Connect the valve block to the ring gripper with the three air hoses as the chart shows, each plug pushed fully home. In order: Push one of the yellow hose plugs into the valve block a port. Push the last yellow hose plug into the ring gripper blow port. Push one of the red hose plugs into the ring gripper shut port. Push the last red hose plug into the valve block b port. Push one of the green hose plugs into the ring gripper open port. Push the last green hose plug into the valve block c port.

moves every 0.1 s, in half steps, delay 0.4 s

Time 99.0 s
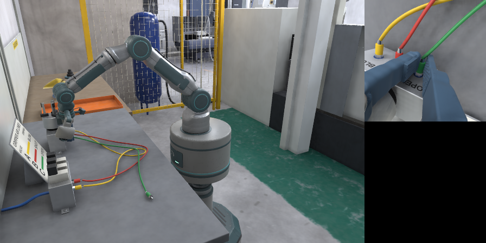C522 R362646551486596524541528413010e450542570

hold
R502498500
R504498499
R506498499
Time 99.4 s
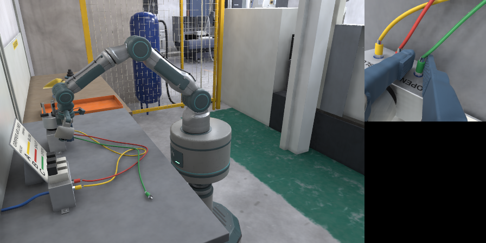C522 R362646551486596524540528413017e449543570

hold
hold
hold
hold
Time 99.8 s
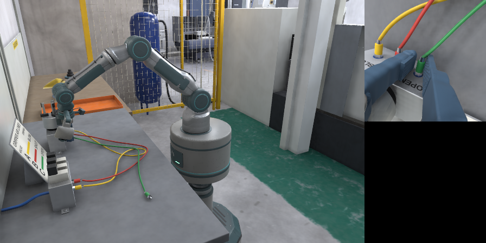C522 R362646551486596525540528413017e449543570

hold
hold
hold
hold
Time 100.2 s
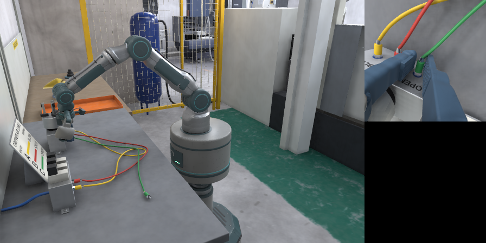C522 R362646551486596525540528413017e449543570

hold
hold
hold
hold
